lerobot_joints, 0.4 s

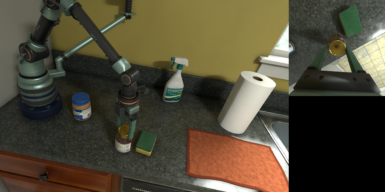R joints -28 32 96 51 114, 397 212 97, 1 0 -100, 100 8 1, 58. Camera 764 -53 583, -61 55 -57, 60 79 13
{"j1.pos": -28.1, "j2.pos": 32.3, "j3.pos": 96.5, "j4.pos": 50.9, "j5.pos": 113.7, "grip.pos": 72}

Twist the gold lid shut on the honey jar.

{"j1.pos": -28.1, "j2.pos": 33.3, "j3.pos": 96.9, "j4.pos": 49.9, "j5.pos": 132.8, "grip.pos": 59}
